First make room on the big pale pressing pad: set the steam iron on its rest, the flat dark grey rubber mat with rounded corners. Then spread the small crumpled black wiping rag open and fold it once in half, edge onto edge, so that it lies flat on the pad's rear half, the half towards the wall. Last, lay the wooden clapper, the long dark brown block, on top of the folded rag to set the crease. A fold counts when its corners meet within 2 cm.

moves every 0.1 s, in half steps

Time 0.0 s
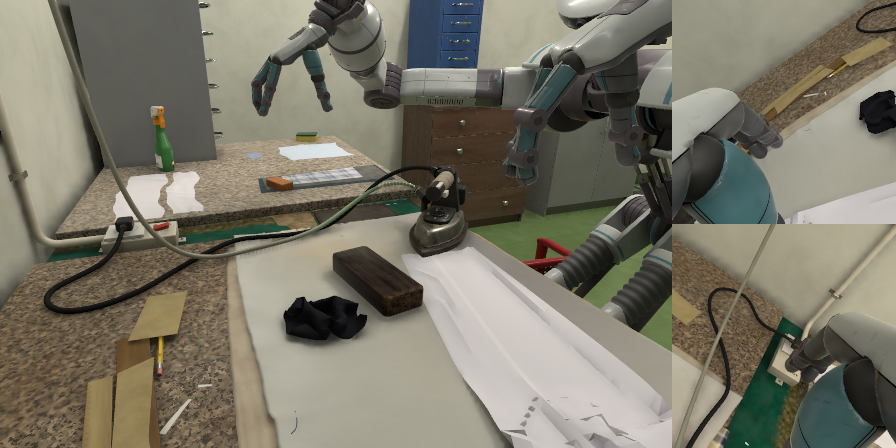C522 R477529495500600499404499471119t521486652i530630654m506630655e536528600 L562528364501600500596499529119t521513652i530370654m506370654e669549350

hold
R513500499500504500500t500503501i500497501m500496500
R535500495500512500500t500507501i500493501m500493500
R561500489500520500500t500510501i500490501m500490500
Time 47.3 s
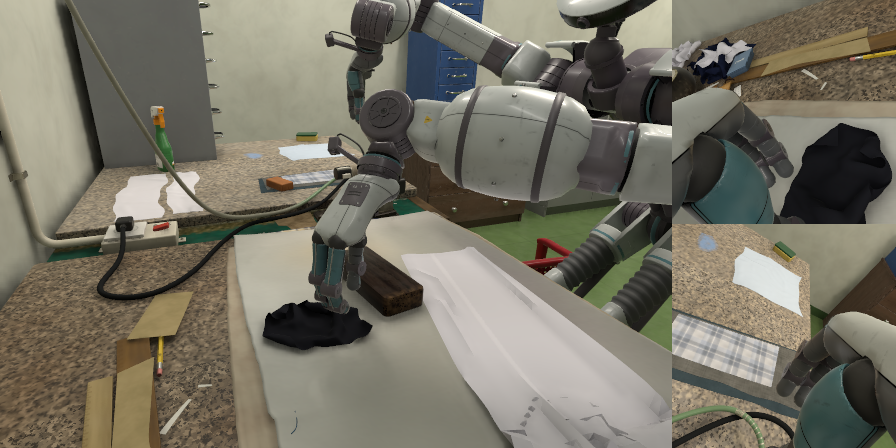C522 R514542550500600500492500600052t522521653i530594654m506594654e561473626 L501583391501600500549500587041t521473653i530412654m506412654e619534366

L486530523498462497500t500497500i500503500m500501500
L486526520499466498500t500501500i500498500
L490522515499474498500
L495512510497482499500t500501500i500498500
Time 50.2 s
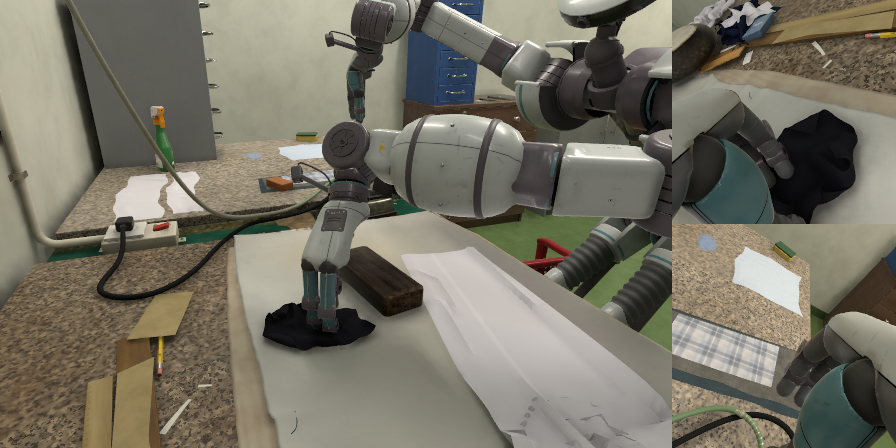C522 R514542550500600500492500600052t522521653i530594654m506594654e561473626 L495596397502600499523501597039t521471654i530413655m506412654e606539376

Lt500501500i500498500
L500504496t500505499i500494500m500496500
L499504494t500509499i500490499m500493500
L498504492t500514499i500485499m500490500
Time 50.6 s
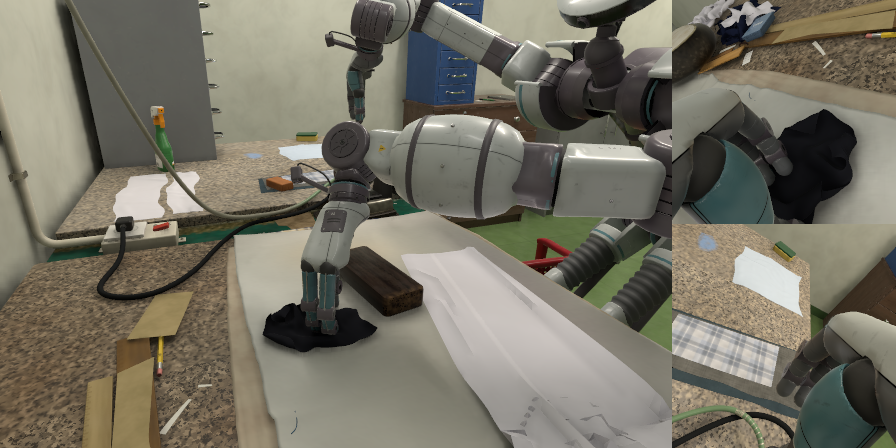C522 R514542550500600500492500600052t522521653i530594654m506594654e561473626 L495596396502600499523501597050t521478653i530407654m506407654e606539376

L498502492t500512500i500482499m500489500
L498502492t500511500i500482499m500489500
L498502492t500505500i500491500m500490500
L498504492t500503500i500502501m500492500
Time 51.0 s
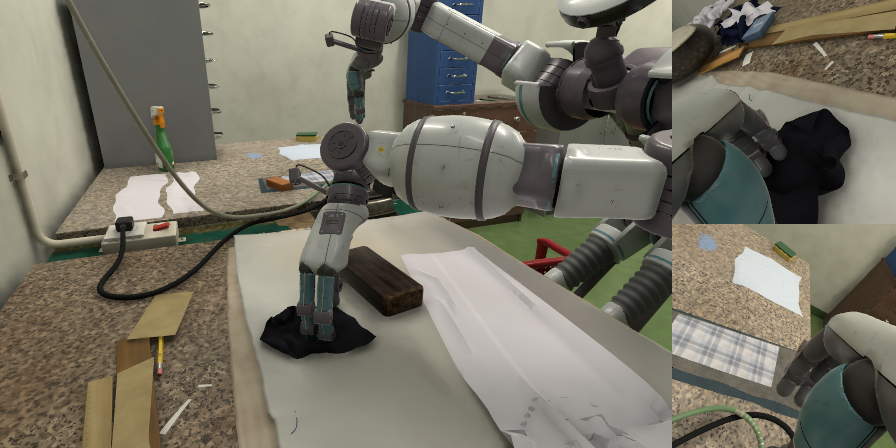C522 R514542550500600500492500600052t522521653i530594654m506594654e561473626 L494596395502600499523500597077t521489653i530389654m506396654e606539376

L499502491t500500501i500506501m500494500
L499502491
L498504492i500503500
L499504494t501496500
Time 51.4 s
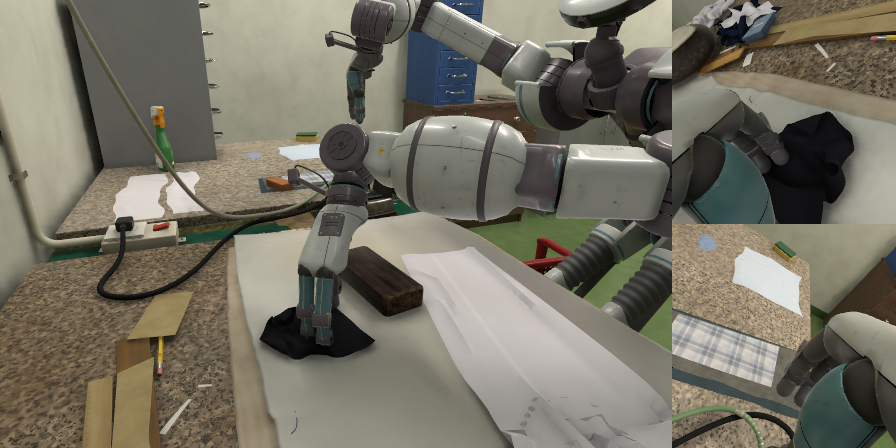C522 R514542550500600500492500600052t522521653i530594654m506594654e561473626 L494596393502600499523500597077t521491654i530396654m506392654e606539376

L499504494t501490499i500504500m500503500
L498504492t501484499i500508500m500506500
L498504492t501484499i500509500m500507500
Lt500490500m500506500
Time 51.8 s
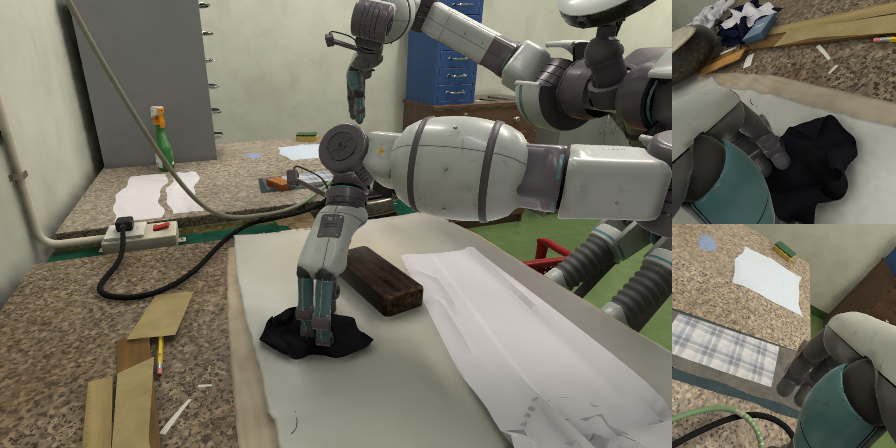C522 R514542550500600500492500600052t522521653i530594654m506594654e561473626 L494596392502600499523500597055t522476653i530402654m506398654e606539376

Lt500496500i500505500m500505500
Lm500504500
L500504500t500501500m500504500
Li500502500
Lm500502500
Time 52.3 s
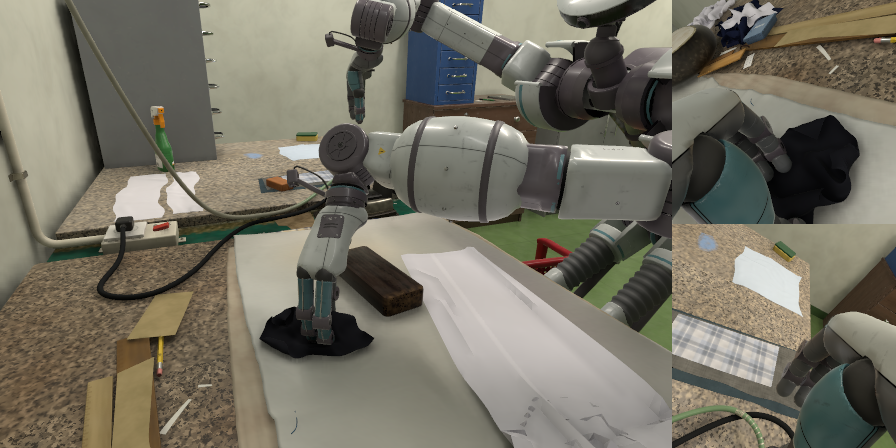C522 R514542550500600500492500600052t522521653i530594654m506594654e561473626 L494596391502600499523501597050t522475653i530405654m506404654e607539375

hold
Lt499503500i500499500m500499500
L500504500t499512501i500491501m500491501
L499502498t499520501i500483501m500483501
Lt500522500i500481500m500482500
L498504497t500516500i500483499m500487500
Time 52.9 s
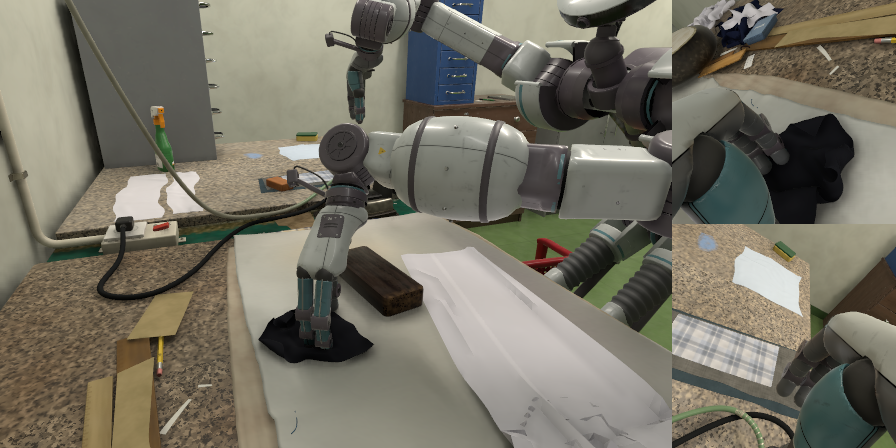C522 R514542550500600500492500600052t522521653i530594654m506594654e561473626 L494596391502600499523501597082t521493654i530391655m506390655e607539375

Lt500508500i500492499m500491500
L498502497500500500500t500502500i500498500m500494500
L500504496m500495500
hold
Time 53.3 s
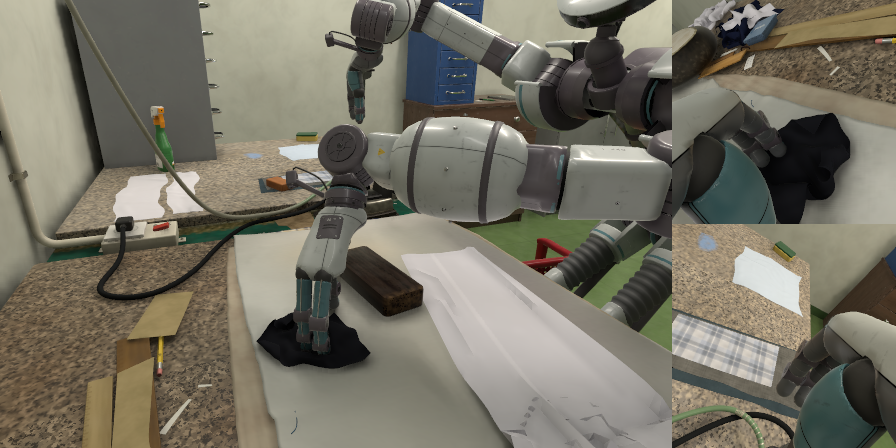C522 R514542550500600500492500600052t522521653i530594654m506594654e561473626 L493596390502600498523501597096t521500654i530384655m506383654e607539375

L501502497
L498502497m500498500
L498502497m500499500
L498502497
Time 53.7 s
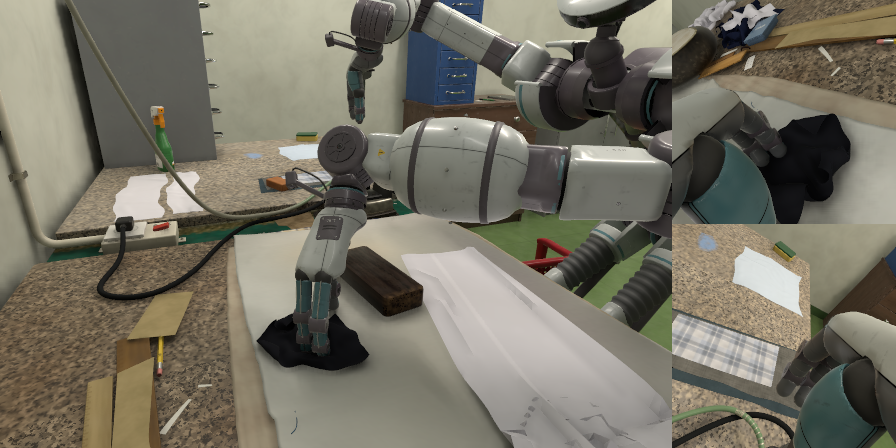C522 R514542550500600500492500600052t522521653i530594654m506594654e561473626 L493596390502600498523501597096t521500653i530384655m506382654e607539375

hold
L499502498m499500500
L501502497500500500500m500501500
L500502496
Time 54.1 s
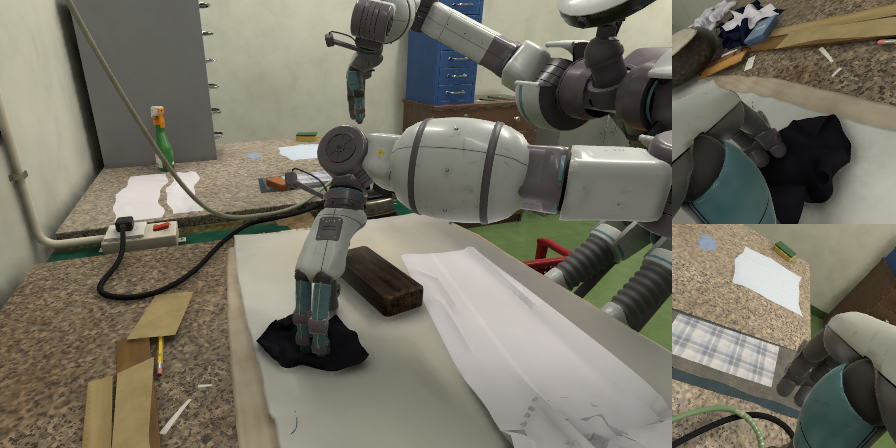C522 R514542550500600500492500600052t522521653i530594654m506594654e561473626 L493596389502600498523501597096t521500653i530384655m506383654e607539375

hold
L499502498
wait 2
L500478500
L501456497500502500500m500500501
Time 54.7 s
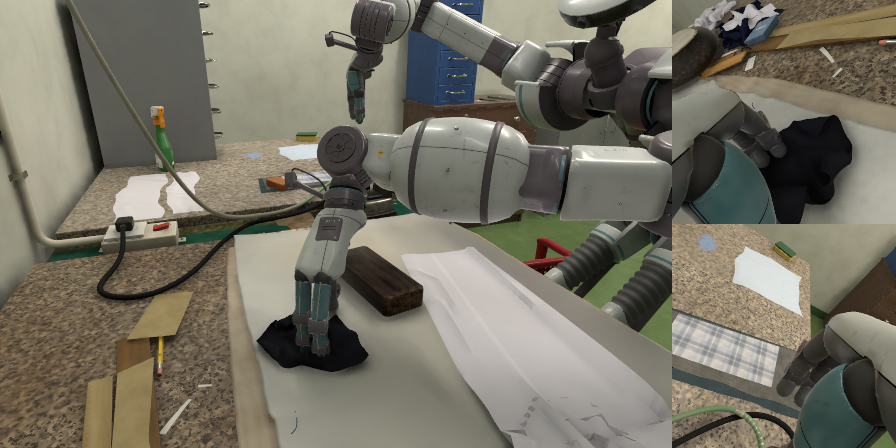C522 R514542550500600500492500600052t522521653i530594654m506594654e561473626 L493595389502600498523501597096t521500653i530384655m506384654e607539375

L505436492500510500500
L511434487500518500500m500501500e526468477
L517448478501526502500e543474467
L518470472501532502500e550482463
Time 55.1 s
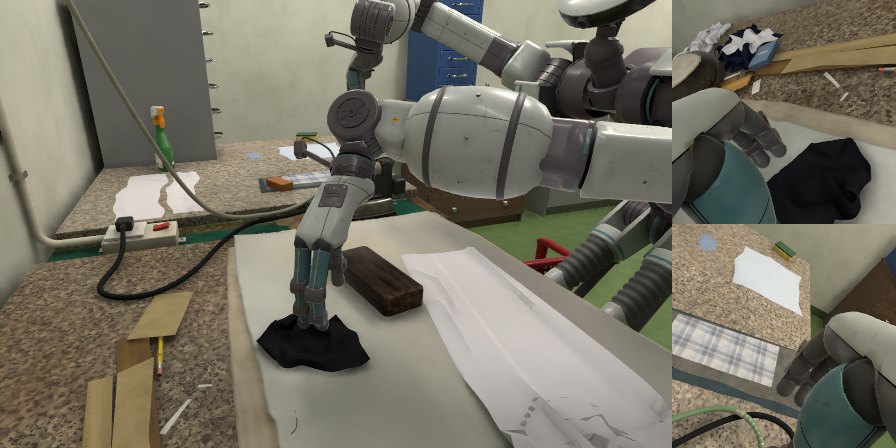C522 R514542551500600500492500600052t522521653i530594654m506594654e561473626 L495582386501600498535501594096t521500653i530384655m506384655e612533371

L522486470502534499500
L520488471502536499500
L520484471501536502500
L522484470502536503500
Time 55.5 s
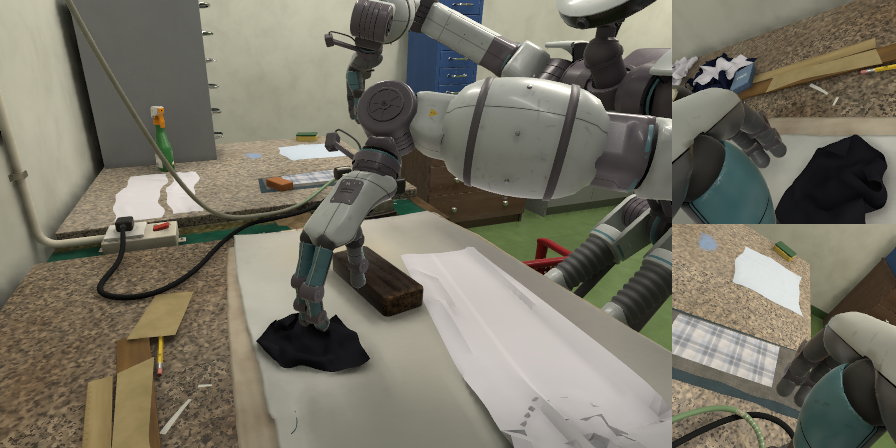C522 R514542550500600500492500600052t522521653i530594654m506594654e561473626 L498579381502600498555501584096t521500653i530384655m506385654e623532363

L522484470504536502500
L520484471503536501500
L518486472503534501500e548488478
L517486474503532501500e549490480
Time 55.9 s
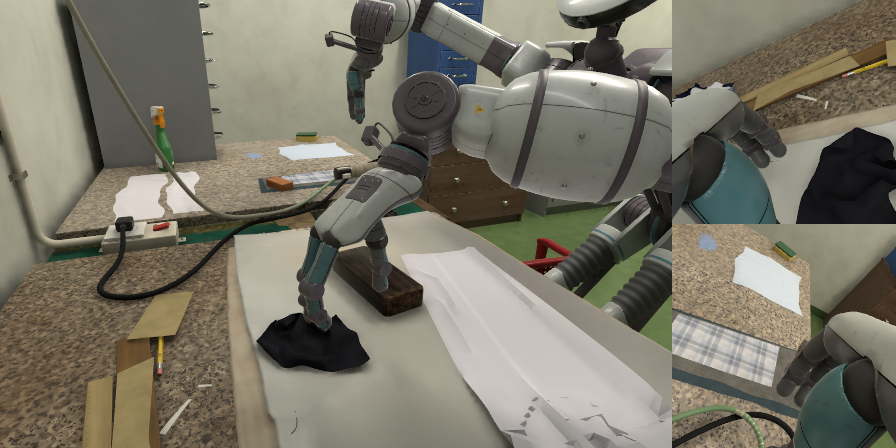C522 R514542550500600500492500600052t522521653i530594654m506594654e561473626 L503576374501600499577500564096t521500653i530384655m506385654e634531358

L515486479501526502500
L512492486501518502500
L505496492
hold
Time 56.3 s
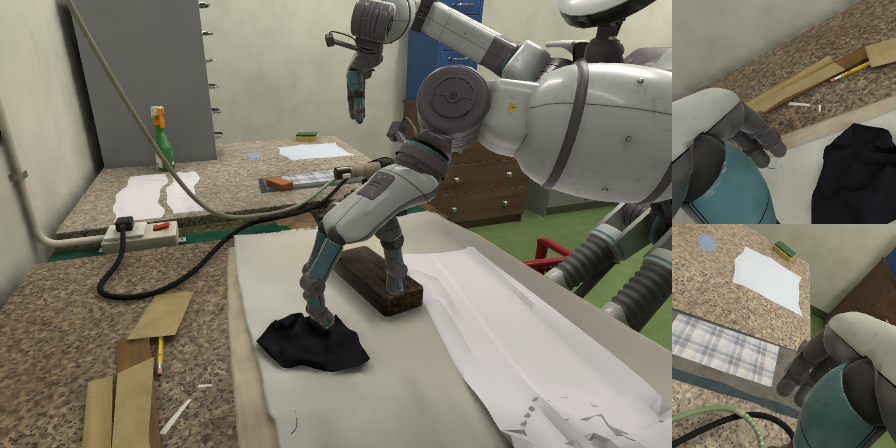C522 R514542550500600500492500600052t522521653i530594654m506594654e561473626 L505574371500600500585500553096t521500653i530384655m506385654e640530355

hold
hold
L487510510499502498500t500499500m500502500
L471520522499504498500t500496500i500504500m500505500
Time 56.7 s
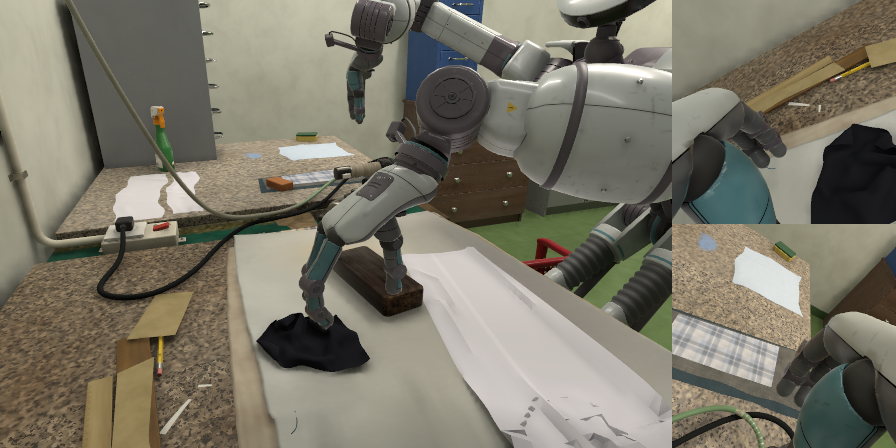C522 R514542550500600500492500600052t522521653i530594654m506594654e561473626 L505574371500600500585500553096t521500653i530384655m506385654e639531356

L452532536499506498500t500492500i500508500m500508500
L440538543497506499500t500490500i500510500m500510500
L436542548497506499500t500489500i500511500m500511500e439514530
L439542546498506501500t500490500i500511500m500505500e443510530
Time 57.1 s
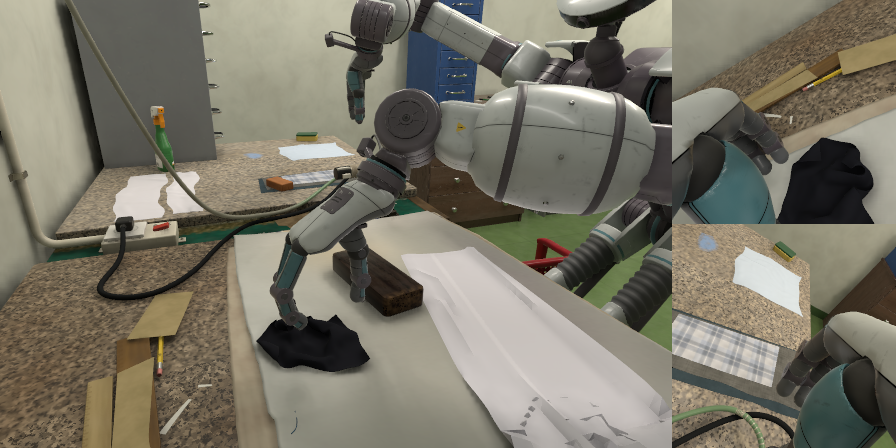C522 R514542550500600500492500600052t522521653i530594654m506594654e561473626 L493582380501600499587499549074t522489653i530395655m506396655e627534361

L453536535498506501500t500497500i500504500m500505500
L470536523t500498500i500504500m500504500
L485534509t500498500
L493536504t500501500i500501500m500501500
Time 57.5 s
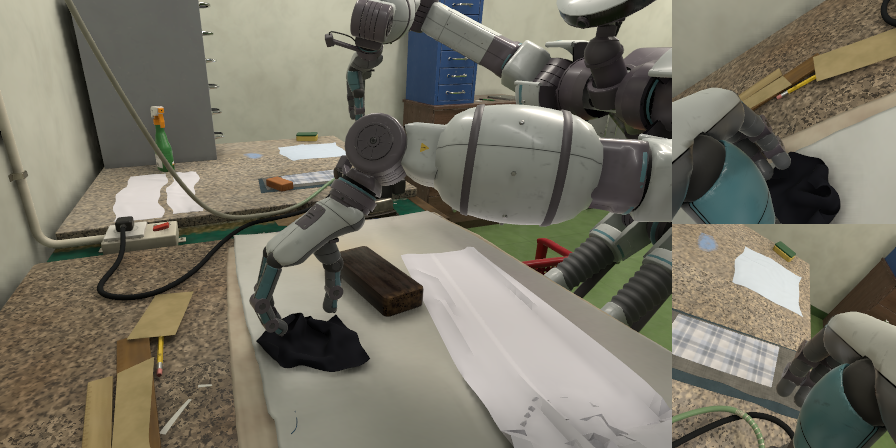C522 R514542550500600500492500600052t522521653i530594654m506594654e561473626 L486590386501600498589500546063t522484653i530402655m506402655e620537365

L498534501t500496500i500504500m500502500
L500530500t500499500i500500499m500501500
L500518500t500498500i500502500
Li500498500m500499500
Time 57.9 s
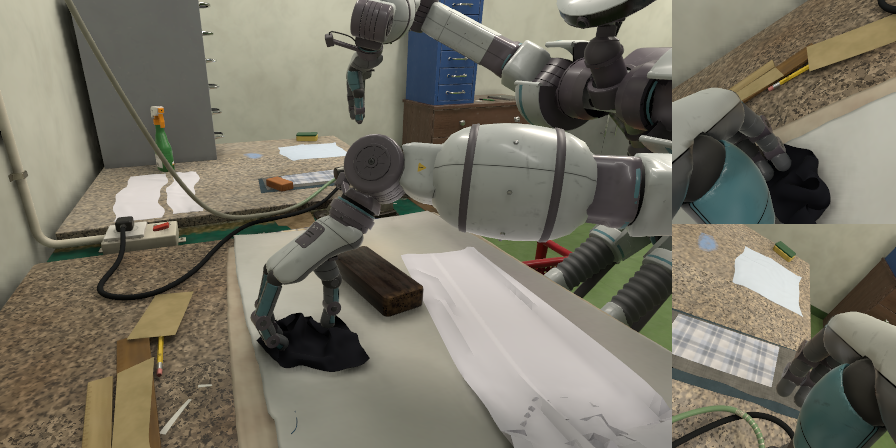C522 R514542550500600500492500600052t522521653i530594654m506594654e561473626 L486595386501600498589500546059t522483653i530403654m506403655e620539366

hold
Li500499500
hold
L500502500
hold
L500504500
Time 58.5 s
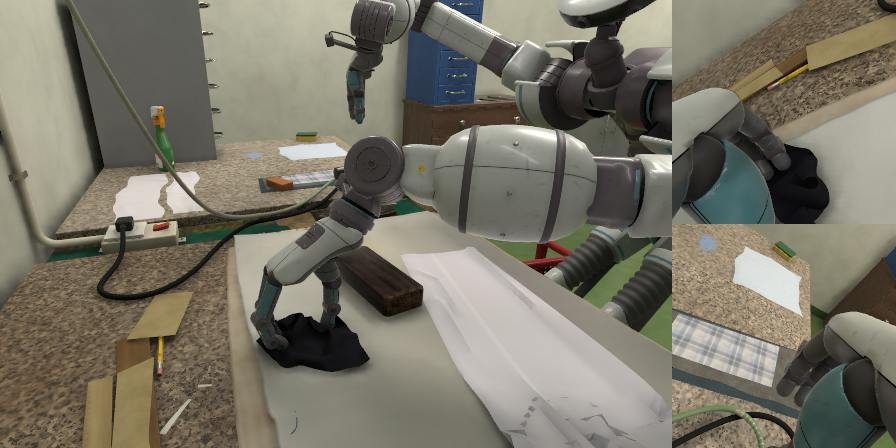C522 R514542550500600500492500600052t522521653i530594654m506594654e561473626 L486596386501600498589500546060t522482653i530402655m506402655e620540366

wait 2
Lt500503500i500497500m500497500
L503502501t499507500i500493500m500493500
L505502501t499512499i500490500m500490500
L508502502t500517499i500489500m500489500
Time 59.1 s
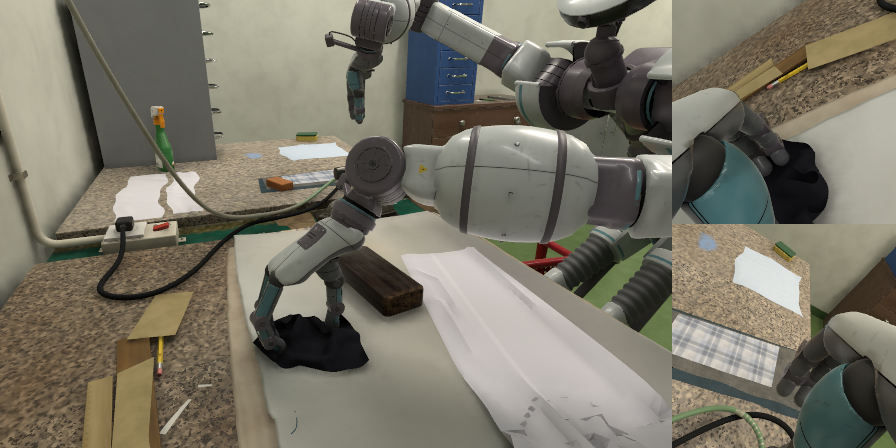C522 R514542550500600500492500600052t522521653i530594654m506594654e561473626 L486596386501600498589500546076t521491653i530394655m506394654e621540366

L507502500t500519499i500489500m500489500
L504502500t501512500i500488500m500486500
L504502500t500507500i500489499m500483499
L505502501t500505501i500491500m500482499
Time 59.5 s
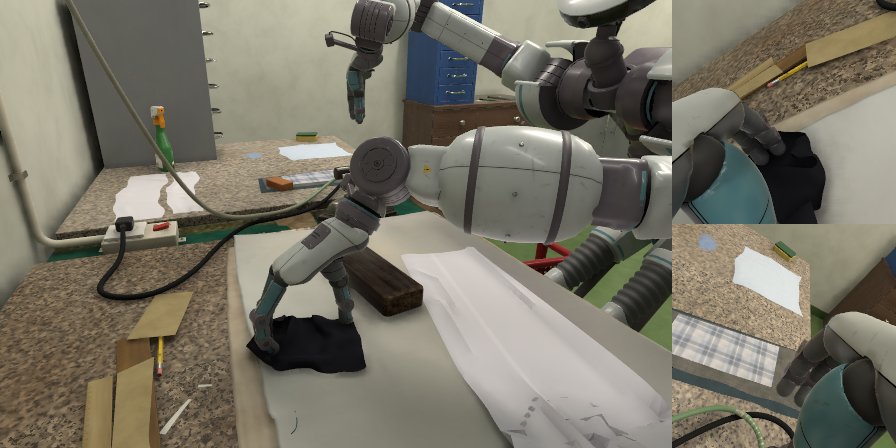C522 R514542550500600500492500600052t522521653i530594654m506594654e561473626 L488596386501600498589500546108t521506653i530379654m506377654e622540365

L505502501m500486499
L504500502m500494499
L505500501m500504501
L505502501t500498500i500502500m500503501
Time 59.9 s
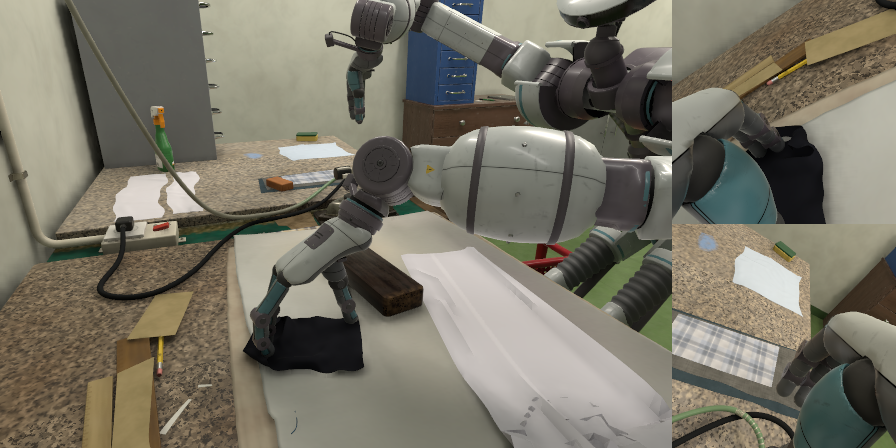C522 R514542550500600500492500600052t522521653i530594654m506594654e561473626 L489596387501600498589500546116t521509653i530375655m506370654e623540364

L505502501t500493502i500505501m500504501
L505502501t500488502i500507501m500504501
L505502501t500491502i500505501
L504502500t500495501i500502500
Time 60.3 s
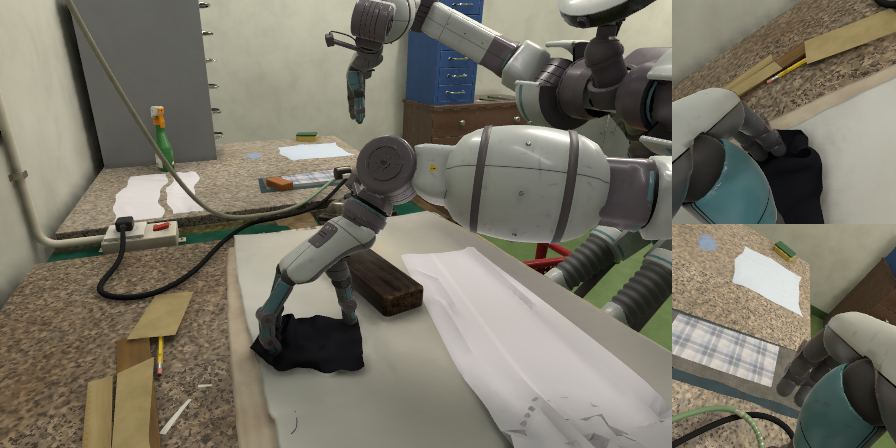C522 R514542550500600500492500600052t522521653i530594654m506594654e561473626 L490596387501600498589500546104t521502655i530382656m506373655e623540364

L504504500t500499500i500499500
L505504501498500501500t500502500i500498500
L505504501t500503499i500497500m500499500
L505504501t500505499
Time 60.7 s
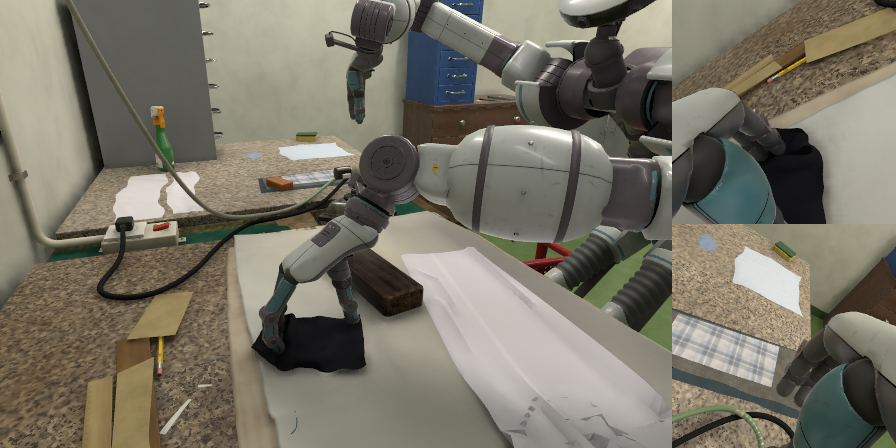C522 R514542550500600500492500600052t522521653i530594654m506594654e561473626 L491596387501600497589500546105t521502655i530380656m506374655e624540364

L504502500t500502499i500500499
L503502501t500497500i500503500m500502500
Lt500495500i500504500
Lt500497500i500502500
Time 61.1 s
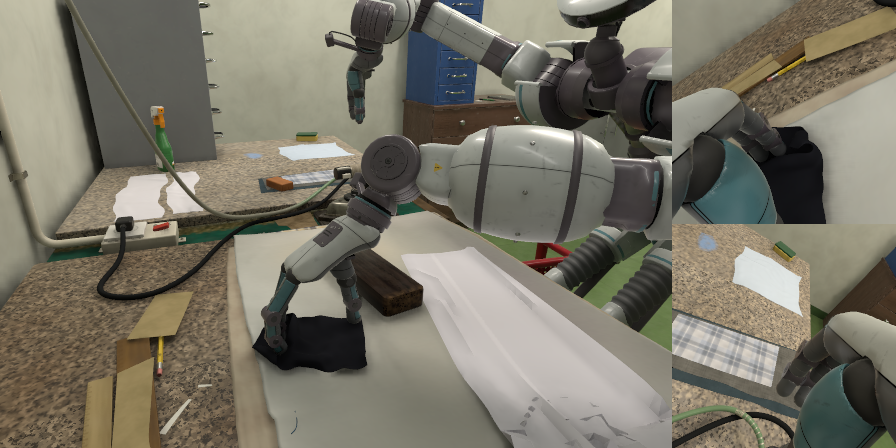C522 R514542550500600500492500600052t522521653i530594654m506594654e561473626 L492596388501600497589500546103t521501655i530382656m506374655e625540363

Lt500499500
Li500499500
Lt500501500
L500492500t500502500i500498500
L500472500t500503499
L503448493500504500500m500499499
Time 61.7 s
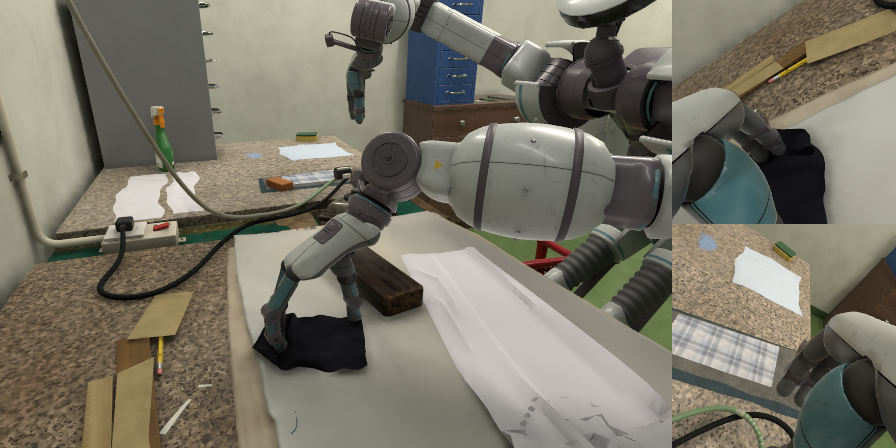C522 R514542550500600500492500600052t522521653i530594654m506594654e561473626 L492594388501600497589501546105t521503654i530381655m506375655e625539363

L511430479500510500500t500506499i500495499m500500499
L519430463501518502500i500495499
L515456467503516501500e532478483
L509486483t500501500
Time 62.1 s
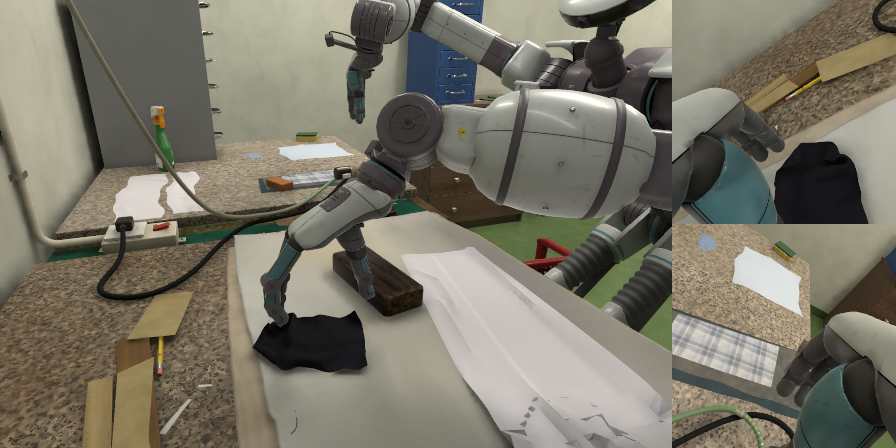C522 R514542551500600500493500600052t522521653i530594654m506594654e561473626 L494581382500600498593501538113t521509653i530376655m506375654e630535360

hold
L498502501
hold
hold
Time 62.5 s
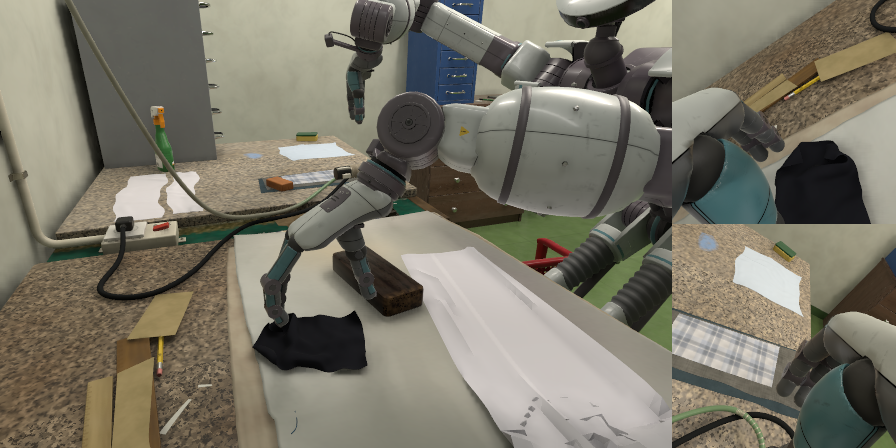C522 R514542550500600500492500600052t522521653i530594654m506594654e561473626 L494581382500600498593500537113t521509653i530376655m506375654e630534360

L505494490500506500500
L514488473500514500500
L523478453501522502500
L531470439503528501500
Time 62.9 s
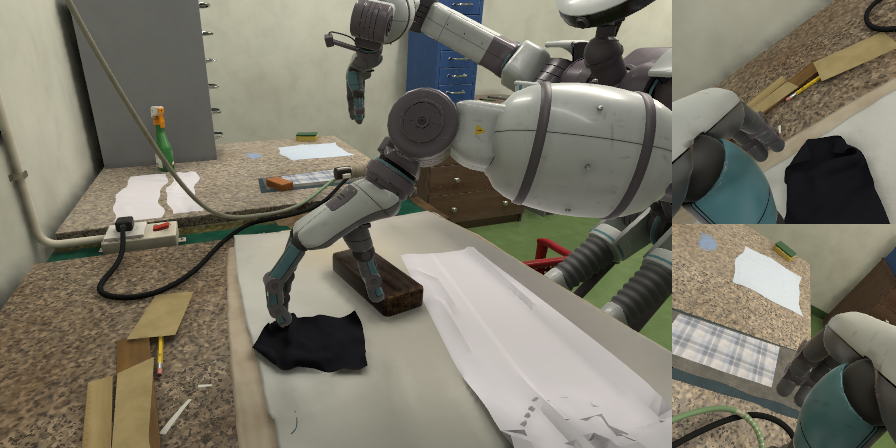C522 R514542550500600500492500600052t522521653i530594654m506594654e561473626 L496579378500600498595500531113t521509653i530376655m506375654e634534358

L531470439503528501500
L523476453503522501500
L514488473502514499500
L505496490e503492498
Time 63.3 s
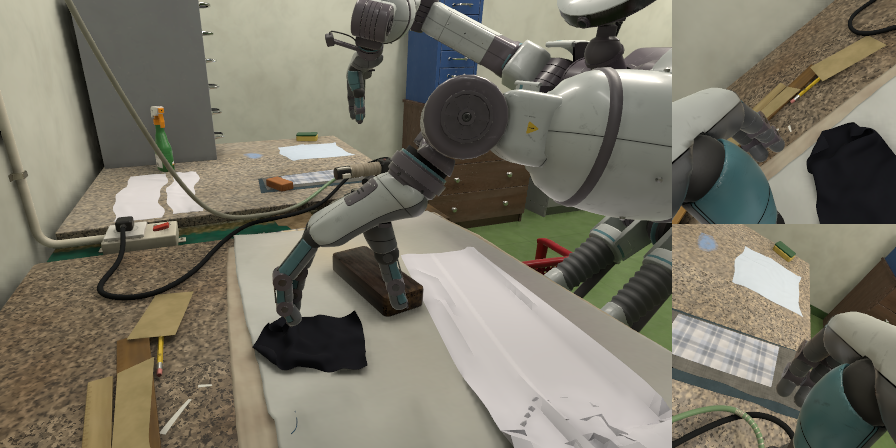C522 R514542550500600500492500600052t522521653i530594654m506594654e561473626 L502574367500600500599500513113t521509653i530376655m506375654e641533355

L501500497
hold
Li500501500m500501500
L498502501500502500500t500497500i500504500m500505500
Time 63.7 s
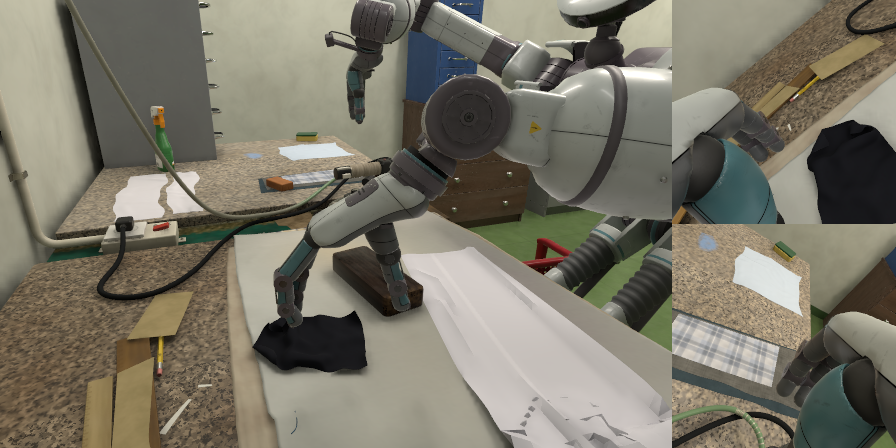C522 R514542550500600500492500600052t522521653i530594654m506594654e561473626 L502574366500600500599500512113t521509653i530376655m506375654e641532355

L493504504500508500500t500493500i500507500m500508500
L490508506498514501500t500491500i500509500m500510501
L487510510498518501500t500490500i500510500m500511501
L484514512500522500500t500490500i500511500m500511500
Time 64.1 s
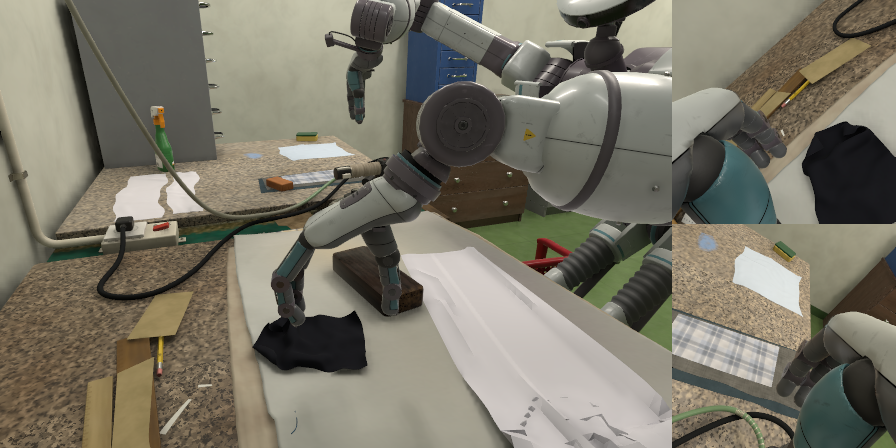C522 R514542550500600500492500600052t522521653i530594654m506594654e561473626 L500575368500600499600500503092t521499654i530387655m506386655e639533356

L481516514501524502500t500490500i500511500m500511500
L481516514501526502500t500490500i500511500m500511500
L481516511498526501500t500490500i500510500m500511500
L481514514498526501500t500491500i500511500m500511500
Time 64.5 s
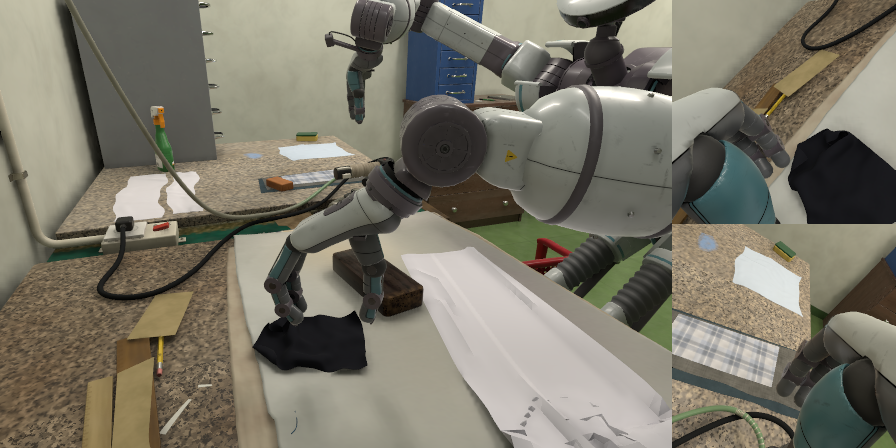C522 R514542550500600500492500600052t522521653i530594654m506594654e561473626 L497578370499600500599501487069t521488654i530399655m506399655e635536358

L481516514500524500500t500491500i500511500m500511500
L482516513500524500500t500491500i500505500m500505500e475506513
L482516513498526501500t500490500i500505500m500505500e475504513
L481514511498526501500t500499499
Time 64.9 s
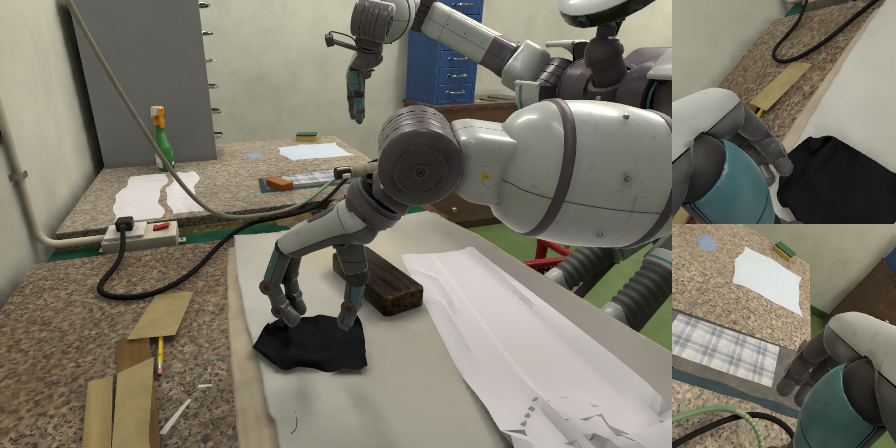C522 R514542550500600500492500600052t522521653i530594654m506594654e561473626 L492581373498600499594501466045t521475654i530410655m506410655e629538361

L481514514500526500500t501492498i500509498m500506498
L481514514500526500500t500499500i500502500m500502500
L482514513498524501500t500498500i500501500m500501500
L483516510498522501500t500492499i500505500m500503500
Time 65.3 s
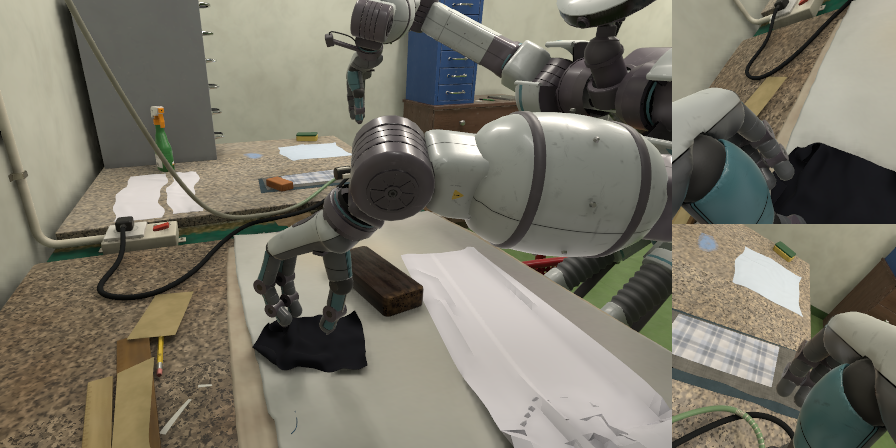C522 R514542550500600500492500600052t522521653i530594654m506594654e561473626 L488584376498600499586501449037t522472653i530415654m506414654e622540365

L485516509500518500500t500499500i500498500m500499500
L490520506500514500500
L493526504500508500500
L498528501500504500500
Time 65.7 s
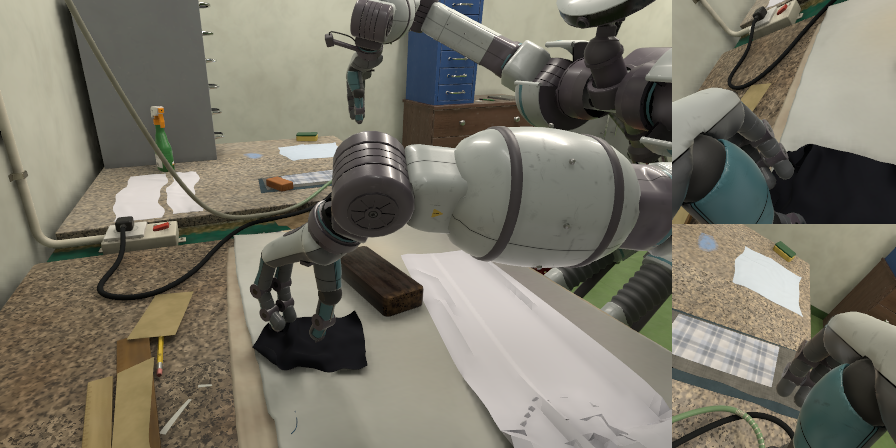C522 R514542550500600500492500600052t522521653i530594654m506594654e561473626 L486589378497600499580501440037t522470653i530413654m506413654e617543368

L498528501
L500528500
L500526500
L500516500e503500498
